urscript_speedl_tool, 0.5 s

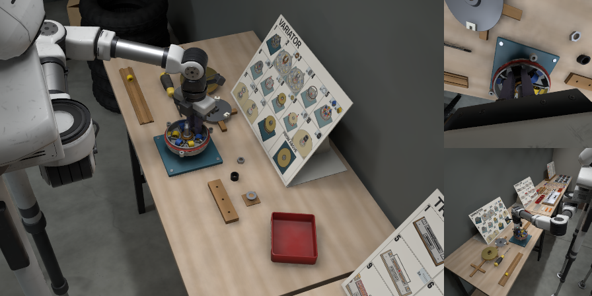R -50 1069 1116, 0 100 0, 77 0 -64, 14. Base. Camera 1982, 2 72 70, 100 -3 0

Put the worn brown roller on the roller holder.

speedl(in_tool([-0.002, 0.000, -0.048, 0.00, 0.00, 0.00]), a=5)
rq_move(254)
set_base([0.000, 0.000, 0.000])
